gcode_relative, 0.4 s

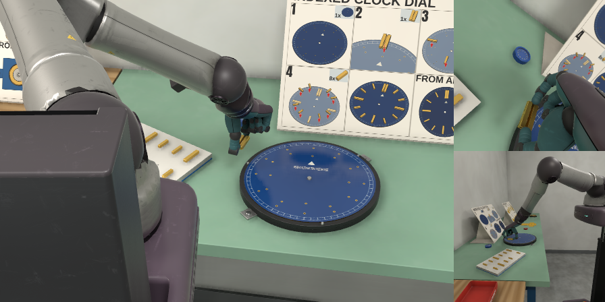R 556 -160 51, 0 0 -100, 93 -37 0, 23, tips 16 21 107, 16 73 107, 6 46 62, -10 43 56, -22 42 51. Base. Camera -539 -171 812, 82 3 -58, 2 -100 -2

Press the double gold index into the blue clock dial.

G91 G1 X12.7 Y-94.6 Z-1.3 A0.1 B-0.2 C8.2 S8.0
